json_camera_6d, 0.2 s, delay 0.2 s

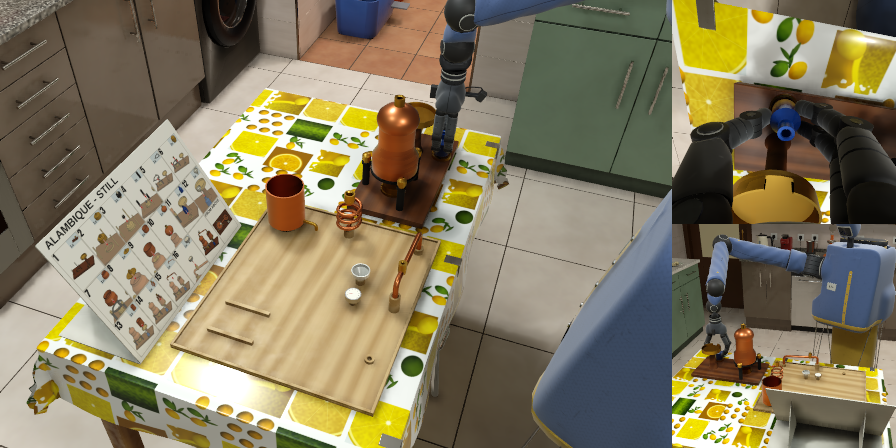R 280 -216 1690, 0 74 67, -27 65 -71, 29, tips 0 -27 176, 15 23 178, -15 27 178. Base. Camera 1046, 0 -74 -67
{"arm": {"position": [0.280, -0.216, 1.690], "rotation": [0.964, 0.182, -0.193, -0.266, 0.647, -0.715], "gripper": 0.029, "thumb": [0.000, -0.027, 0.176], "index": [0.015, 0.023, 0.178], "middle": [-0.015, 0.027, 0.178]}, "base": [0.000, 0.000, 0.000]}

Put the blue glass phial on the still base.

{"arm": {"position": [0.280, -0.212, 1.696], "rotation": [0.964, 0.182, -0.193, -0.265, 0.647, -0.714], "gripper": 0.015, "thumb": [0.000, -0.016, 0.173], "index": [0.015, 0.017, 0.176], "middle": [-0.015, 0.017, 0.176]}, "base": [0.000, 0.000, 0.000]}
